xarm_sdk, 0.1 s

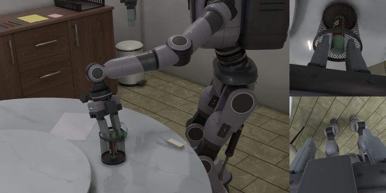R 402 29 307, 0 0 -100, 0 -100 0, 94. L 439 646 88, -21 23 -95, -74 -67 0, 34. Camera 272 1851 762, 4 -91 -41, -100 -3 -4
right.set_servo_cartesian([402.4, 28.7, 307.4, 180.0, 0.0, 0.1])
right.set_gripper_position(850)
left.set_servo_cartesian([439.0, 646.4, 88.3, 179.8, 18.1, -47.8])
left.set_gripper_position(303)

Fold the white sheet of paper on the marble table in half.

right.set_servo_cartesian([402.4, 28.6, 307.4, 180.0, 0.0, 0.0])
left.set_servo_cartesian([440.0, 645.1, 110.4, 179.8, 18.1, -47.7])
